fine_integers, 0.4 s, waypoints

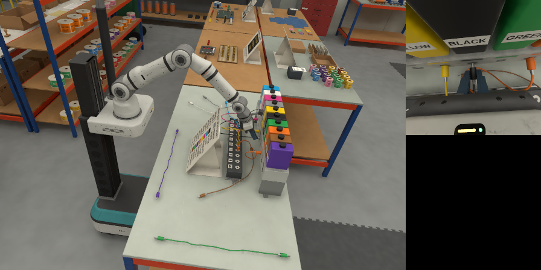R 804 -58 137, 50 0 -87, 1 -100 0, 13. Base. Camera 599 -1275 1066, -5 78 -62, 99 12 7
80407,-5807,13736,-30342,-81,-8095,1307,0,0,0

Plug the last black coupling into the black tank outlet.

81002,-5734,13736,-30333,-79,-8179,0,10,4,-1
